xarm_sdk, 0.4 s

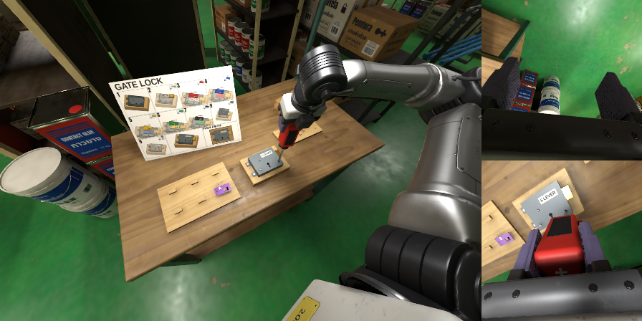R 380 -369 243, 21 -13 -97, -52 -85 0, 42. L 46 518 444, 0 0 -100, 0 100 0, 94. Base. Head -39 58. Camera 213 -44 582, 41 -34 -85, -64 -77 0
right.set_servo_cartesian([380.3, -369.2, 242.8, -179.8, -14.2, -31.7])
right.set_gripper_position(379)
left.set_servo_cartesian([46.3, 518.5, 443.7, -180.0, 0.0, 180.0])
left.set_gripper_position(850)
base.move(0.0, 0.0, 0.0)
head.move(-39.5, 58.1)

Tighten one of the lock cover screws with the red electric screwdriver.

right.set_servo_cartesian([380.1, -369.1, 236.2, -180.0, -14.8, -31.9])
right.set_gripper_position(254)
left.set_servo_cartesian([45.9, 519.1, 444.2, -180.0, 0.0, 180.0])
